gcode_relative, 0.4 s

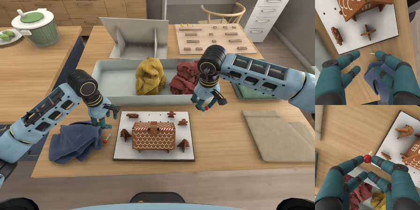R 472 -190 197, 2 -15 -99, -43 89 -14, 12, tips 19 -14 131, 19 14 131, -19 7 128, -19 -7 129. L 424 205 146, -1 -8 -100, -94 33 -1, 29, tips 19 23 131, 19 -22 131, -19 -23 131, -19 23 131. Base. Head 0 55. Camera 126 0 687, 57 0 -82, 0 -100 0

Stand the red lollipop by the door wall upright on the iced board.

T1 G91 G1 X21.7 Y28.4 Z-15.5 A-1.8 B-1.8 C-15.8 S0.0
T2 G91 G1 X-23.9 Y20.5 Z-17.3 A-2.1 B1.0 C26.0 S28.5
